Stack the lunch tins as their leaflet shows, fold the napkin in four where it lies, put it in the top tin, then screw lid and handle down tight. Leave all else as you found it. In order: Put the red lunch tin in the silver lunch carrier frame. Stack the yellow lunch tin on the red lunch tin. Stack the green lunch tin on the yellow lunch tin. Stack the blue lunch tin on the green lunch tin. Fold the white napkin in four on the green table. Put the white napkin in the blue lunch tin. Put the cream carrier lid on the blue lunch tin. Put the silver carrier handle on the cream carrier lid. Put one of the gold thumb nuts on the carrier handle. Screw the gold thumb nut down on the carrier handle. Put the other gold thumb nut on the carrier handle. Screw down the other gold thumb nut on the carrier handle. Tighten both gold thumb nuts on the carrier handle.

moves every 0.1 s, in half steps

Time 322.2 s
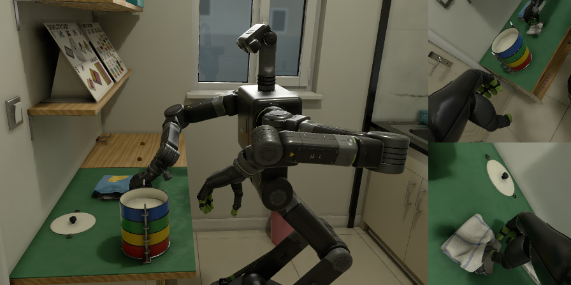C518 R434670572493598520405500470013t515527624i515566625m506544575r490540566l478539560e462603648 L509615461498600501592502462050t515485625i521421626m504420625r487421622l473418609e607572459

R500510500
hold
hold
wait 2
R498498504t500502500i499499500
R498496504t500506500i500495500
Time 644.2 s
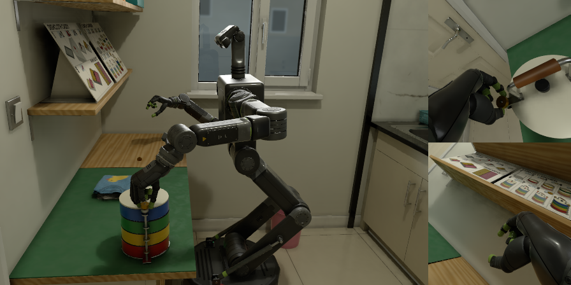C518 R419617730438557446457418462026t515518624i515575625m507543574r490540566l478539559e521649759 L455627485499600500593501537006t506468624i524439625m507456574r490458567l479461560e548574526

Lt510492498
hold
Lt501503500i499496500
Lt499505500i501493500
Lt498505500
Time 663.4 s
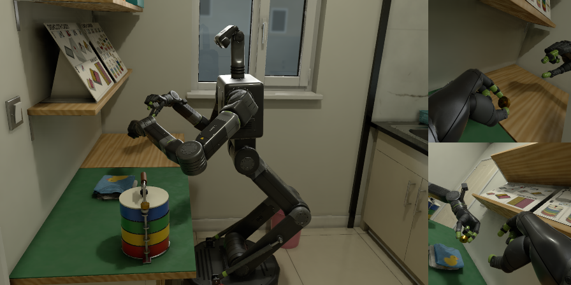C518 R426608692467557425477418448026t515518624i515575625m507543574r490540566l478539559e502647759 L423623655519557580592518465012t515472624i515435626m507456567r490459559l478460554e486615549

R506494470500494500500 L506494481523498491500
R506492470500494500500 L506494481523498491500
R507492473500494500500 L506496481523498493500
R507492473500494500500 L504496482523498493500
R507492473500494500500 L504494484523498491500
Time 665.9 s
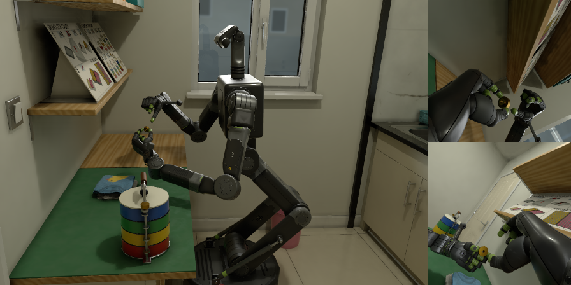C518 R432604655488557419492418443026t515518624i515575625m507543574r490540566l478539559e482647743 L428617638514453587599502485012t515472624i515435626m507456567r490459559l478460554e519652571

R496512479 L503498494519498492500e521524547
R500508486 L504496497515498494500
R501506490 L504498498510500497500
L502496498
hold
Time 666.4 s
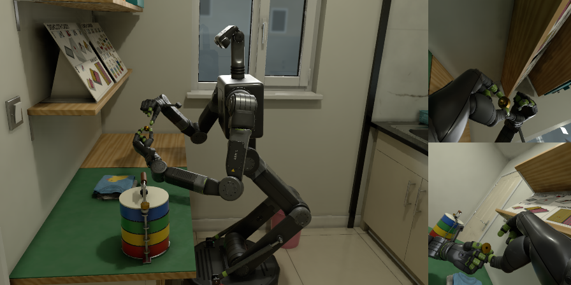C518 R431606652488557419492418443026t515518624i515575625m507543574r490540566l478539559e482648741 L429616637511443581599500486012t515472624i515435626m507456567r490459559l478460554e522656578

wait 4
R502498498 L500500502
hold
L502498502
L502498502
hold
hold
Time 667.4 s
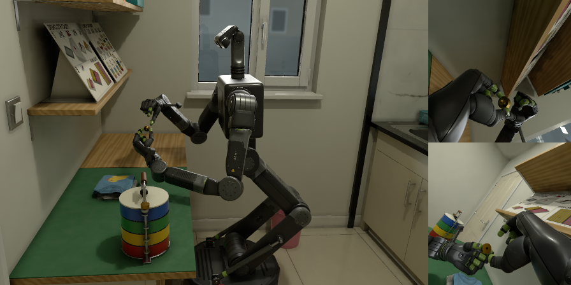C518 R431606651488557419492418443026t515518624i515575625m507543574r490540566l478539559e482648741 L429616637512443581599500486012t515472624i515435626m507456567r490459559l478460554e522656578

R500500496
R499502492
R498506486
R496510479
R495512475
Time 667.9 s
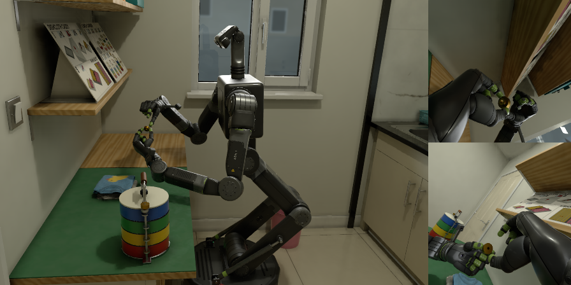C518 R431608649488557419492418443026t515518624i515575625m507543574r490540566l478539559e482649739 L429616637512443581599500486012t515472624i515435626m507456567r490459559l478460554e522656578

R495514473
R497516475
R497516475
R497516477
R496514479
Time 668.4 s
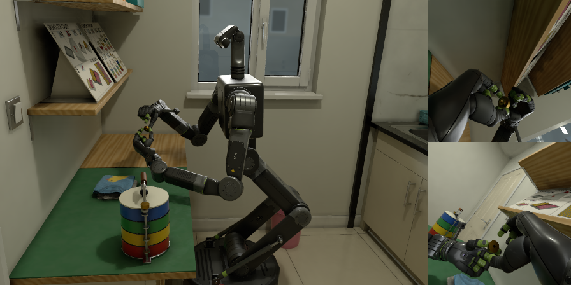C518 R430612642488557419492418443026t515518624i515575625m507543574r490540566l478539559e482650734 L429616637512443581599500486012t515472624i515435626m507456567r490459559l478460554e522656578

R498510486
R497506492
R498502496
hold
hold
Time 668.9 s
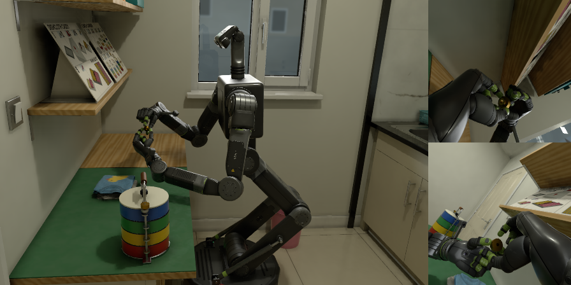C518 R429614640488557419492418443026t515518624i515575625m507543574r490540566l478539559e482651733 L429616637512443581599500486012t515472624i515435626m507456567r490459559l478460554e522656578

hold
R504498502t500505500i500495500
R503498504
Rt500505500i500495500
R502498502t500505500i500495500
Rt500504500i500495500
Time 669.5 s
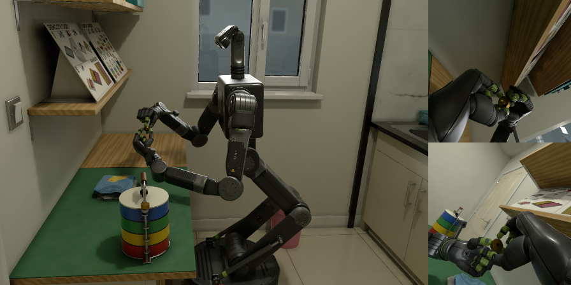C518 R429614640488557419492418443018t515524625i515570625m507543574r490540566l478539559e483651733 L429616637512443581599500486012t515472624i515435626m507456567r490459559l478460554e522656578

Rt500505500i500495500
Rt500505500i500495500
Rt500500499i500495500
Rt500504499i500496499m500500499
Rt501509498i501492498m500500497r500500498l501500498
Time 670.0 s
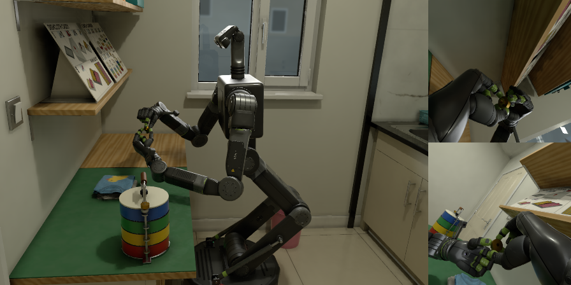C518 R429614640488557419492418443013t515527624i515565626m507543574r490540566l478539559e483651733 L429616637512443581599500486012t515472624i515435626m507456567r490459559l478460554e522656578

Rt501512498i501491497r500500497 Lt502495499
Rm500500497r500500497l501500497
Rt500510498i501490497m500500497r500500497
Rt500506498i501493498m500500497r500500497l500500498
Rt500505499i501494499m500500497r500500497l500500498
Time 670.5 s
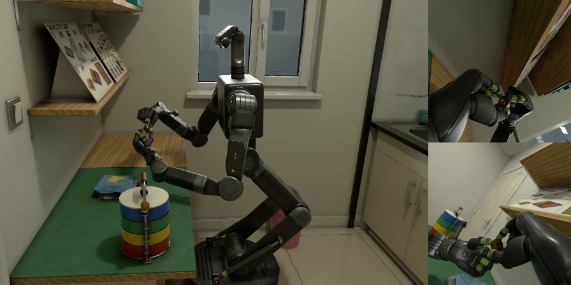C518 R429614640488557419492418443011t515529625i515565625m507543570r490540562l479539556e483651733 L429616637512443581599500486012t516472624i515435626m507456567r490459559l478460554e522656578

Rr500501498l500501498 Lt500498499i501503499
Lt501500500i500500501
Rr500502500 Lt500501500i500499500
Lt500502500i500499500
Lt500502500i500498499
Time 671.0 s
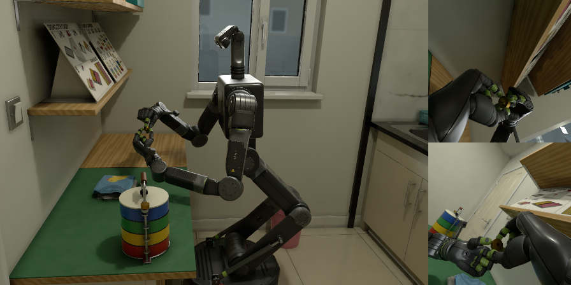C518 R429614640488557419492418443011t515528625i515565626m507543568r490541560l479540554e483651733 L429616637512443581599500486014t516473624i515434626m507456567r490459559l478460554e522656578

Lt500503500i500497500
Lt500508500i500491499m500500502r500500502l500500502
Lt499508500m500502504r500501504
Lt499505500m499501505r500501505
Lm499500505r500501503l500500502
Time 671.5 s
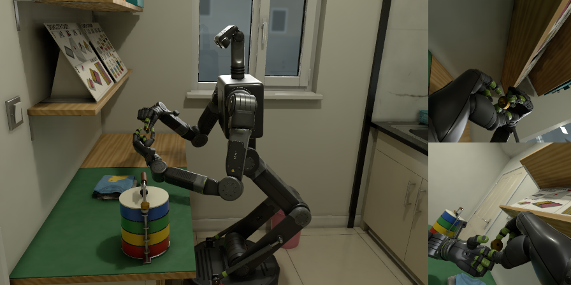C518 R429614640488557419492418443011t515528625i515564626m507543568r490542560l479540554e483651733 L429616637512443581599500486026t516482624i515425625m507457571r490459563l478460556e522656578

Lr500500502
Lr500500502l500500502
hold
Ll501501502
Li500501500
L500500498
L499502494
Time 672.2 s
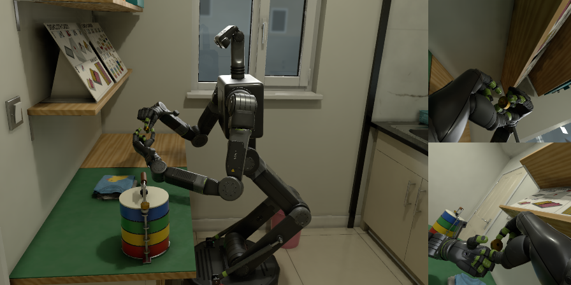C518 R429614640488557419492418443011t515528625i515564626m507543568r490542560l479540554e483651733 L429616637512443581599500486027t515482624i515425625m506456574r490460566l479461560e522656578

L497506490
L498510486
L496512479
L497514477
L499512478
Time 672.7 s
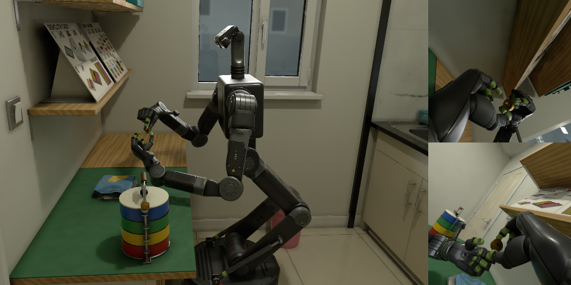C518 R429614640488557419492418443011t515528625i515564626m507543568r490542560l479540554e483651733 L428619633512443581599500486026t515482624i515425625m506456574r490460566l479461560e522655578

L500508484
hold
hold
Rt499506498l500500501
hold
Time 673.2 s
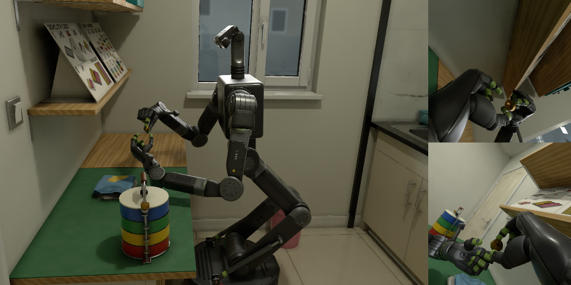C518 R429614640488557419492418443011t515528625i515564626m507543568r490542560l479540554e483651733 L428620630512443581599500486026t515482624i515425625m506456574r490460566l479461560e523655577

hold
R500498502 L500496498496500500500
R501496506502502500500 L500492496492500501500
R501494510504504498500 L503482490485502504500
R498492516506508499500 L505476489479502508500
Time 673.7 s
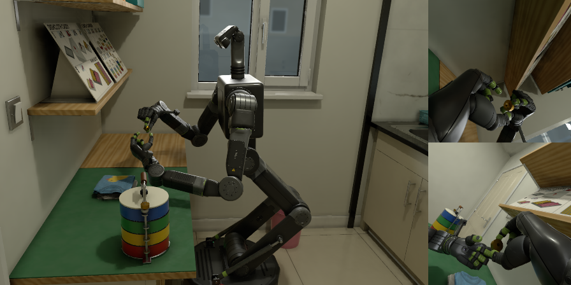C518 R429613642487559420490419442011t514528624i515564626m507543568r490542560l479540555e482650734 L428618629513449585599501485026t515482624i515425625m506456574r490460566l479461560e522654574

R496490518508508497500 L506470485473502507500
R498490520510510497500 L506466483471504509500
R496490520510510497500 L504466482471504509500
R496488518508510497500 L504470484471504509500
R498488518508510497500 L504470484471504509500
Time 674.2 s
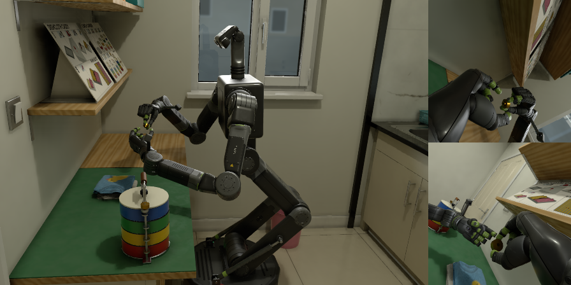C518 R428611646481566427483425437011t514528624i515564626m507543568r490542560l479540555e480648738 L429612625519474595598504482026t515482624i515425625m506456574r490460566l479461560e518644559

R500490516508510499500 L504472484471502511500
R500490514510510497500 L506470485471502511500
R501490512510510497500 L506472485471502511500
R501490510508510497500t501505499 L506474485471500511500e490446452
R499492510508510497500 L506476487471500511500
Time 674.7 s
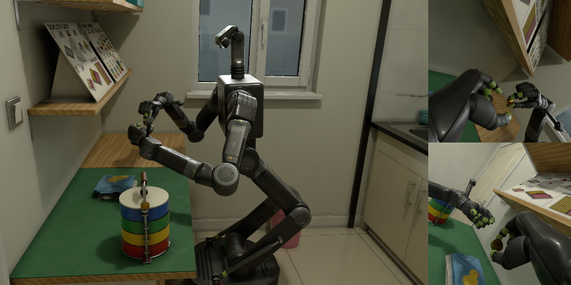C518 R428610650477572434475430433011t515528624i515564626m507543568r490542560l479540555e478646740 L431606621521501598597507479026t515482624i515425625m506456574r490460566l479461560e515632546

R499490508509510495500 L506474487471500511500
R501490506509510495500 L504476486471500511500
R502490504506510497500 L502478486471500511500
R500490502506510497500 L502478486471498511500
R500490502507512495500 L502478486470498513500
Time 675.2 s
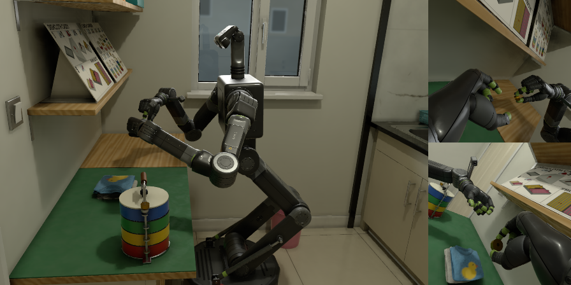C518 R427608651474577442466436431011t515528624i515564626m507543568r490542560l479540555e475644739 L431602617519528594597511477026t515482624i515425625m506456574r490460566l479461560e513620538

R500490500509512495500 L503478488470500513500
R500490498509510495500 L505480491471500511500
R498490498507510495500 L505480489471498511500
R498492500506510497500 L505480489473498511500
R500492498506512497500 L506480487470498513500
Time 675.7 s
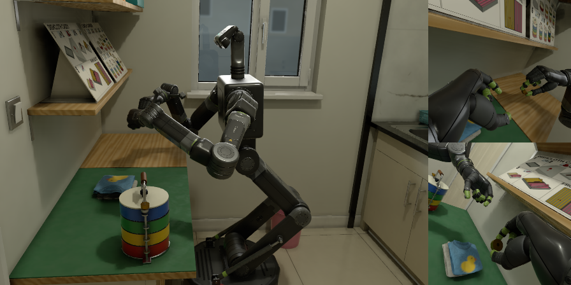C518 R427606650473581449457442431011t515528624i515564626m507543568r490542560l479540555e470642736 L432599614515551585596514475026t515482624i515425625m506456574r490460566l479461560e511609533

R502492498507512495500 L506482485471498511500
R502492496507510495500 L506482483471496511500
R500492496509510495500 L504482480471496511500
R500492496507510495500 L505482478471494511500
R500492498507512495500 L505484476471494509500
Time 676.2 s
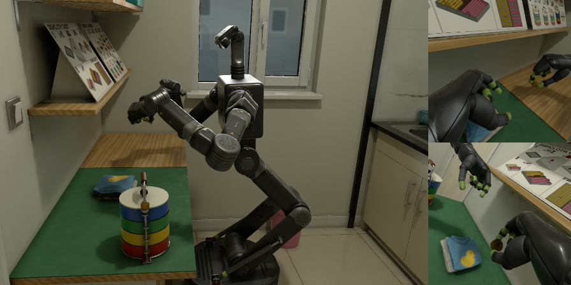C518 R427605649472586458447449432011t515528624i515564626m507543568r490542560l479540555e465639731 L432595607505574567595517475026t515482624i515425625m506456574r490460566l479461560e511601530

R500492498506512497500 L505486474471494509500
R500492498506512497500 L503486472471492509500
R500492496507510495500 L504488468473490509500
R500492496507510495500 L504488466473490509500
R500492496507512495500e477476487 L505488462471490509500
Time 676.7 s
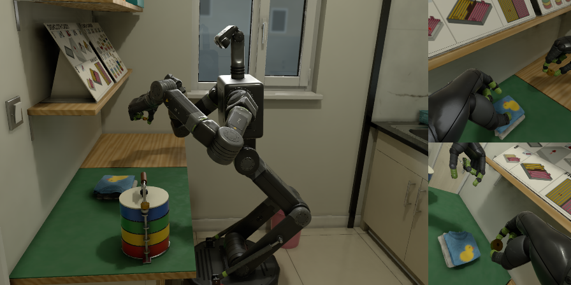C518 R426603648472590466438456435011t515528624i515564626m507543568r490542560l479540555e460635726 L433593597494588547596518478026t515482624i515425625m506456574r490460566l479461560e513594528

R501492494507512495500e475472493 L507488459471488507500
R501492494507510495500e472468495 L509490457473486507500
R501492494507510495500e473470493 L508494455475486507500
R498492496507512495500e475468493 L506496454473486507500
R498492496507512495500e477468491 L506494454473486507500
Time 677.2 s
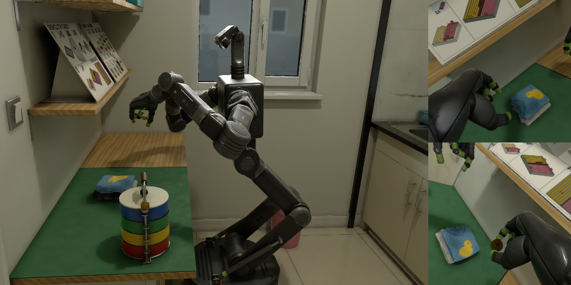C518 R426602646473593474430463439011t515528624i515564626m507543568r490542560l479540555e453627724 L434592584484596523597519485026t515482624i515425625m506456574r490460566l479461560e518589526

R498492496507510495500e477468491 L505492458473486507500
R498492496506510497500e479468493 L505494460475488505500
R500492498504508497500e480470496 L504494464479490506500
R500494498504506497500e484474498 L505494472483492504500
Re488480503 L504496484490494503500
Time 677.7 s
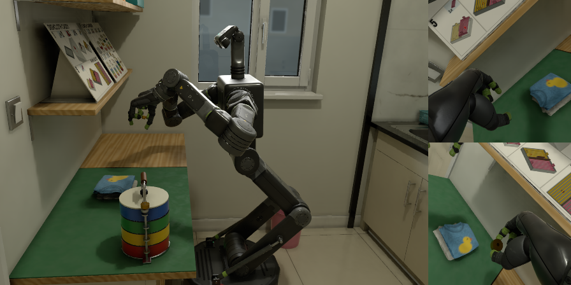C518 R426601645475595481424468443011t515528624i515564626m507543568r490542560l479540555e448620723 L434591574478598504597522490026t515482624i515425625m506456574r490460566l479461560e522586525

L503496494
R502498504500502500500
R502498502 L502496502498500500500
R502498500500500500500
hold
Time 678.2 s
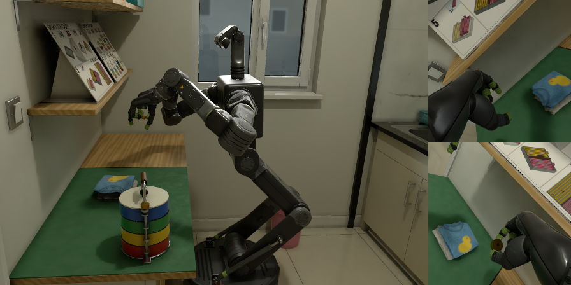C518 R426601645475595481424469443011t515528624i515564626m507543568r490542560l479540555e447618723 L435591573478598502597522491026t515482624i515425625m506456574r490460566l479461560e522585525

hold
hold
hold
R502498504 L500498504
hold
R502498504 L502498504
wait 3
B499502500
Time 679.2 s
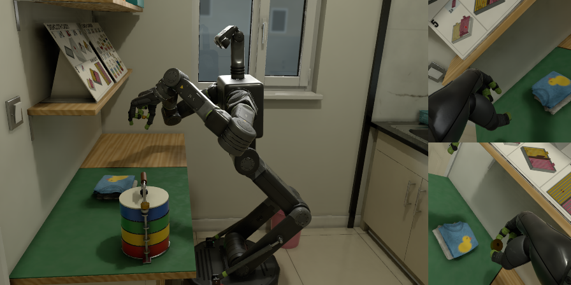C518 R426601645475595481424469443011t515528624i515564626m507543568r490542560l479540555e448618723 L435591574478598502597522491026t515482624i515425625m506456574r490460566l479461560e521586525

B498507500
B495515500
B493524500
L505498495 B490531500
B488538500
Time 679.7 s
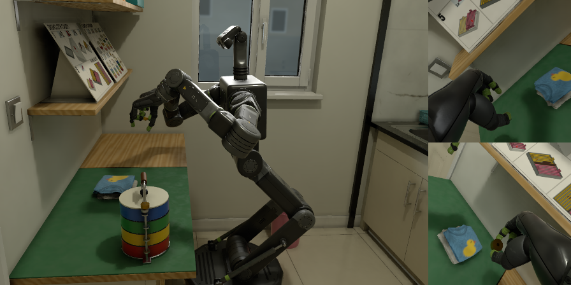C518 R429601639475595481424469443011t515528624i515564626m507543568r490542560l479540555e451618714 L437591567478598501597522491026t515482624i515425625m506456574r490460566l479461560e526585516

B485545500
B484551500
B483555500
B482558500
B480561500
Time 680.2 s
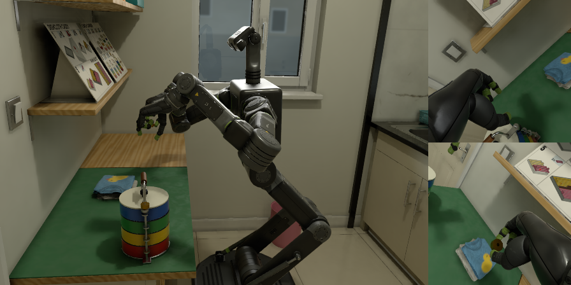C518 R441601610475595481424469443011t515528624i515564626m507543568r490542560l479540555e463618688 L450591539478598502597522491026t515482624i515425625m506456574r490460566l479461560e537585490

B480562500
B480562500
B480561500
B481561500
B482558500
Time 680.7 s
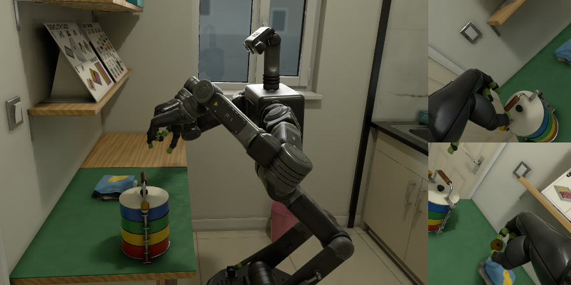C518 R454601582475595481424469443011t515528624i515564626m507543568r490542560l479540555e477618657 L463591510478598502597522491026t515482624i515425625m506456574r490460566l479461560e551586459

B483554500
B484548500
B486543500
B489536500
B491529500
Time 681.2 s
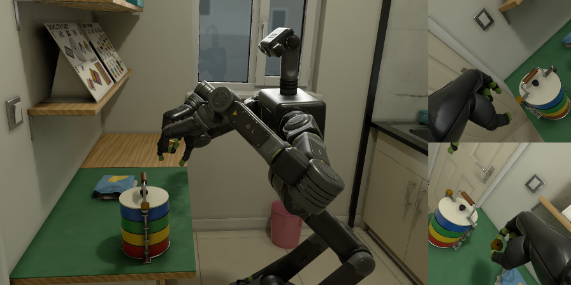C518 R465601557475595481424469443011t515528624i515564626m507543568r490542560l479540555e488618634 L474591485478598502597522491026t515482624i515425625m506456574r490460566l479461560e561586435

B493522500
B496514500
hold
hold
hold
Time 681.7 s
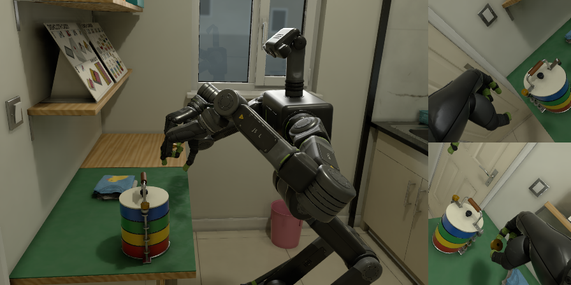C518 R469601549475595481424469443011t515528624i515564626m507543568r490542560l479540555e490618627 L477591477478598502597522491026t515482624i515425625m506456574r490460566l479461560e563586429

hold
hold
hold
hold
hold
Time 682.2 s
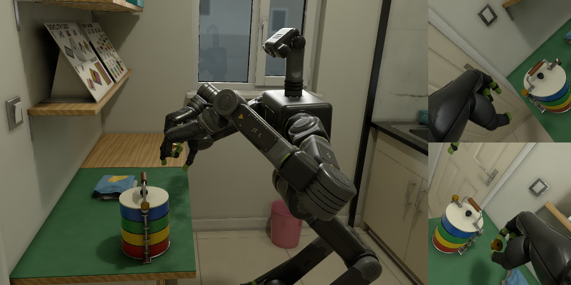C518 R468601549475595481424469443011t515528624i515564626m507543568r490542560l479540555e490618627 L477591477478598502597522491026t515482624i515425625m506456574r490460566l479461560e564586429

hold
R496498498500502498500e496492500
R491500491502504496500e490482499
R484502484505506495500e484470498 L502498500
R478504479505508493500e480462496
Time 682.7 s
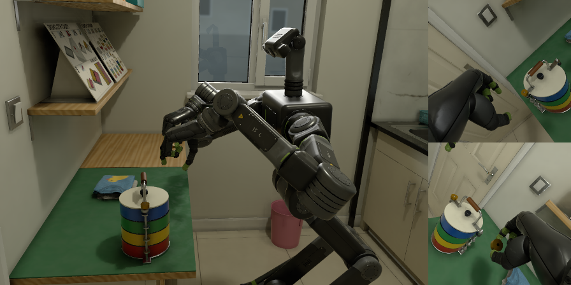C518 R467602547477596483422472444011t515528624i515564626m507543568r490542560l479540555e488615627 L477591477478598502597522491026t515482624i515425625m506456574r490460566l479461560e564585429

R471504476505510491500e479454491
R465504474505512489500e480452485
R463504471505512489500t501506499i501494498e480450479
R463506469507512489500t501507499i501493498r500500499l500500499e483450476
R465506470507512489500t501508499i501492498m500501499e485450474
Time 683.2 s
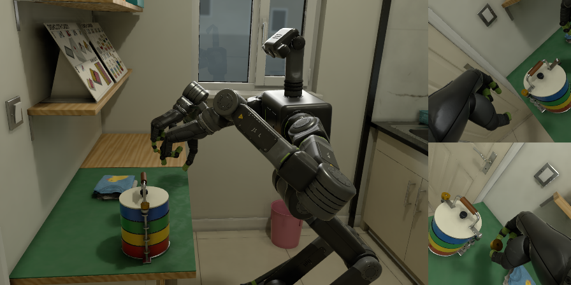C518 R458604540485599491414483451011t515527624i515564625m507543568r490542560l479540554e483603623 L477591477478598502597522491026t515482624i515425625m506456574r490460566l479461560e564586429

R467506470507512489500t500510498i501491497m500501498r500500498l500501498e487450472
R465512470507512489500i501490497m500500497r500501497e492454469
R464516467507512489500t500511497i501489497m500500497l500501498
R468526468505512493500
R476536469505510495500m500501498r499501499
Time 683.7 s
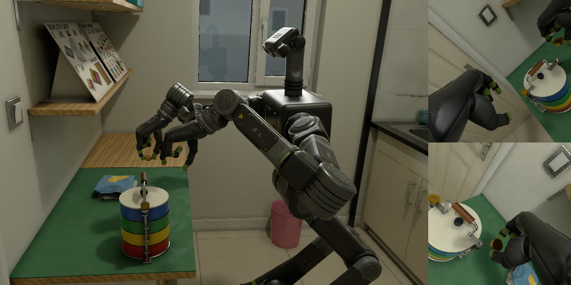C518 R449608531495600499408495460011t515529624i515564625m507544564r490543557l478542552e482593614 L477591477478598502597522491026t515482624i515425625m506456574r490460566l479461560e564585429

R482542480504506497500i502489497l500500499
R491540491502504498500
R498532500
R502518502
R502508502
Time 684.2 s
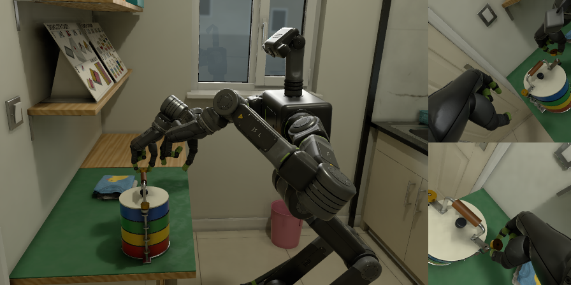C518 R446617528497600501407498463011t515529624i515564626m507545563r489543556l478542551e483597610 L477591477478598502597522491026t515482624i515425625m506456574r490460566l479461560e564585429

hold
hold
hold
hold
R502498502502500498500
R500502502504498498500
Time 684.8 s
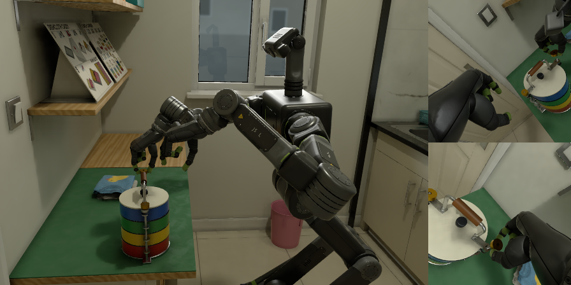C518 R446618528498600502407499463011t515529624i515564626m507545563r489543556l478542551e483597610 L477591477478598502597522491026t515482624i515425625m506456574r490460566l479461560e564585429

R500506502504498498500
R500510502502500498500
R500510504
R498506504
R500504504
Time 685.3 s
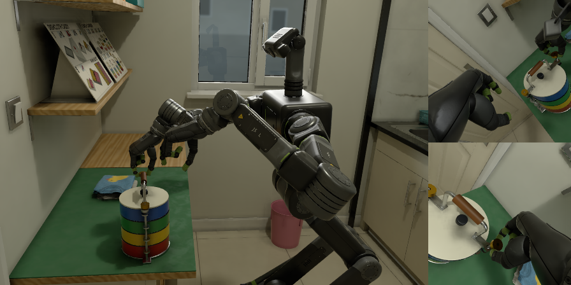C518 R446621528499600504407500463011t515529624i515564626m507545563r489543556l478542551e483598610 L477591477478598502597522491026t515482624i515425625m506456574r490460566l479461560e564585429

R500506502
R502508502
R502506502
R502504502
R502502502
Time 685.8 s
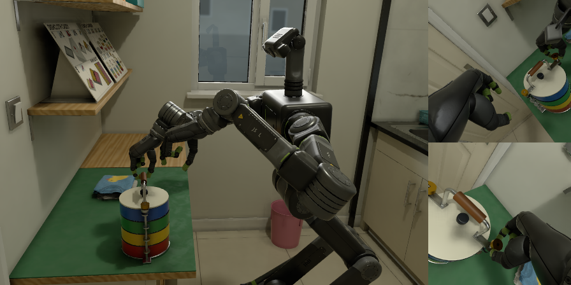C518 R445623528498600504407500463011t515529624i515564625m507545563r489543556l478542551e483599610 L477591477478598502597522491026t515482624i515425625m506456574r490460566l479461560e564585429

R502502502
hold
R502504502
R502498502
hold
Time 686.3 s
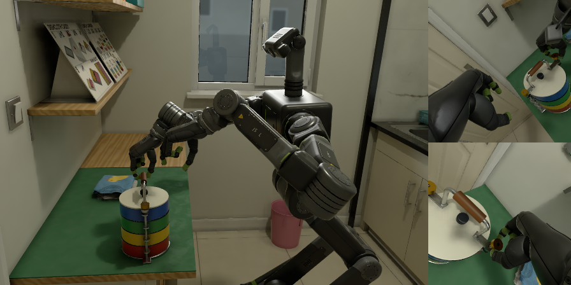C518 R445623529498600504407500463011t515529624i515564626m507545563r489543556l478542551e483599610 L477591477478598502597522491026t515482624i515425625m506456574r490460566l479461560e564585429

hold
hold
hold
hold
R502496500
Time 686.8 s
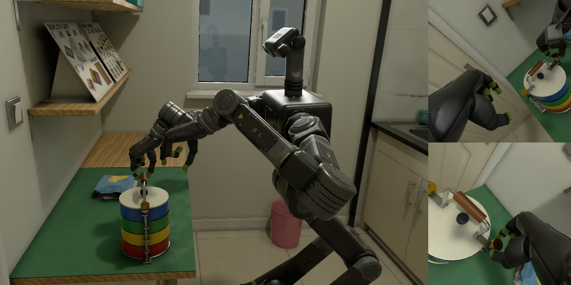C518 R445623528498600504407500463011t515529624i515564626m507545563r489543556l478542551e483599610 L477591477478598502597522491026t515482624i515425625m506456574r490460566l479461560e564585429

R504494502
R506492501
R506492501504500502500
R506494499505500505500
R506498499507500505500
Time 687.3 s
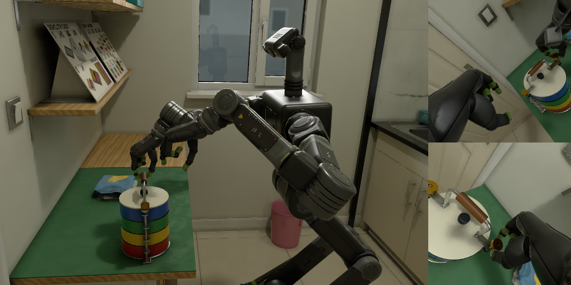C518 R446622528497600507407499463011t515529624i515564626m507545563r489543556l478542551e483598609 L477591477478598502597522491026t515482624i515425625m506456574r490460566l479461560e564585429

R504500498
R502500500
R502500502
R502500502
R502500502
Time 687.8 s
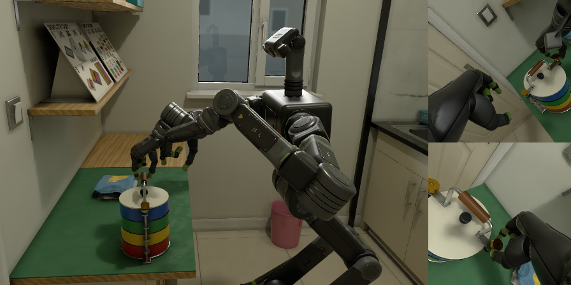C518 R446623528496600508407499463011t515529624i515564626m507545563r489543556l478542551e483598608 L477591477478598502597522491026t515482624i515425625m506456574r490460566l479461560e564585429

hold
R502500500
R500500500
R500502502
hold
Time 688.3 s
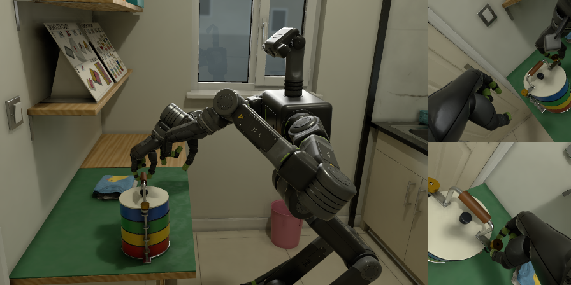C518 R446623528496600508407499463011t515529624i515564626m507545563r489543556l478542551e483598608 L477591477478598502597522491026t515482624i515425625m506456574r490460566l479461560e564585429

R502500502
R502500502
hold
hold
hold
hold
